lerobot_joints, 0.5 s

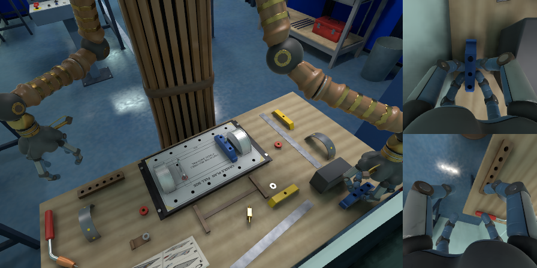R joints -17 -25 51 117 19 -100 -17, 297 -521 154, 0 0 -100, 98 -18 0, 95, tips 0 -57 179, 57 0 178, 0 58 178, -57 0 179. L joints 8 31 48 55 -10 -79 12, 654 531 48, 14 -17 -97, -49 -87 8, 34, tips 0 30 174, 20 -6 177, 3 -24 173, -22 6 178. Torso joints 694. Base. Camera 885 -69 813, -65 11 -75, 23 97 -6
{"right_j1.pos": -17.2, "right_j2.pos": -24.9, "right_j3.pos": 50.6, "right_j4.pos": 116.8, "right_j5.pos": 19.4, "right_j6.pos": -99.8, "right_j7.pos": -16.9, "right_grip.pos": 48, "right_thumb_x.pos": 0.0, "right_thumb_y.pos": -56.7, "right_thumb_z.pos": 178.9, "right_index_x.pos": 56.9, "right_index_y.pos": 0.2, "right_index_z.pos": 178.4, "right_middle_x.pos": 0.5, "right_middle_y.pos": 57.6, "right_middle_z.pos": 178.4, "right_ring_x.pos": -57.3, "right_ring_y.pos": -0.4, "right_ring_z.pos": 178.8, "left_j1.pos": 7.6, "left_j2.pos": 30.9, "left_j3.pos": 48.4, "left_j4.pos": 54.9, "left_j5.pos": -10.1, "left_j6.pos": -79.3, "left_j7.pos": 11.8, "left_grip.pos": 17, "left_thumb_x.pos": 0.0, "left_thumb_y.pos": 29.7, "left_thumb_z.pos": 174.2, "left_index_x.pos": 19.7, "left_index_y.pos": -5.6, "left_index_z.pos": 177.0, "left_middle_x.pos": 3.1, "left_middle_y.pos": -24.0, "left_middle_z.pos": 172.9, "left_ring_x.pos": -22.1, "left_ring_y.pos": 5.9, "left_ring_z.pos": 177.8, "t1.pos": 693.8, "forward.pos": 0.0, "left.pos": 0.0, "turn_left.pos": 0.0}

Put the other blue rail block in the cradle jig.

{"right_j1.pos": -17.2, "right_j2.pos": -25.0, "right_j3.pos": 50.6, "right_j4.pos": 116.8, "right_j5.pos": 19.4, "right_j6.pos": -99.7, "right_j7.pos": -17.0, "right_grip.pos": 48, "right_thumb_x.pos": 0.0, "right_thumb_y.pos": -56.7, "right_thumb_z.pos": 178.9, "right_index_x.pos": 56.8, "right_index_y.pos": 0.2, "right_index_z.pos": 178.5, "right_middle_x.pos": 0.4, "right_middle_y.pos": 58.0, "right_middle_z.pos": 178.5, "right_ring_x.pos": -57.0, "right_ring_y.pos": -0.3, "right_ring_z.pos": 178.6, "left_j1.pos": 5.7, "left_j2.pos": 30.1, "left_j3.pos": 49.3, "left_j4.pos": 61.4, "left_j5.pos": -9.6, "left_j6.pos": -84.6, "left_j7.pos": 11.5, "left_grip.pos": 10, "left_thumb_x.pos": 0.0, "left_thumb_y.pos": 22.3, "left_thumb_z.pos": 170.6, "left_index_x.pos": -8.2, "left_index_y.pos": 11.3, "left_index_z.pos": 158.1, "left_middle_x.pos": -5.0, "left_middle_y.pos": -15.0, "left_middle_z.pos": 169.1, "left_ring_x.pos": 8.8, "left_ring_y.pos": -8.9, "left_ring_z.pos": 156.9, "t1.pos": 694.4, "forward.pos": 0.0, "left.pos": 0.1, "turn_left.pos": 0.0}
